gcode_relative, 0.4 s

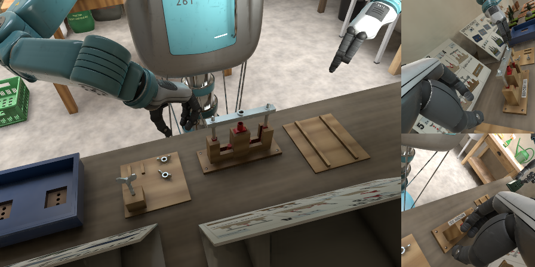R 443 -136 161, 0 1 -100, -39 92 1, 25, tips 15 27 124, 21 66 125, 4 67 125. L 402 235 207, 1 -37 -93, -66 69 -29, 11, tips 15 -29 124, 15 -65 125, 6 -44 74. Base. Camera 856 -161 565, -68 12 -72, 24 97 -6

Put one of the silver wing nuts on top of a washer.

T1 G91 G1 X3.3 Y-27.0 Z-43.4 A-0.1 B-0.1 C12.1 S25.5
T2 G91 G1 X0.0 Y0.0 Z0.0 A0.0 B0.0 C0.0 S10.5
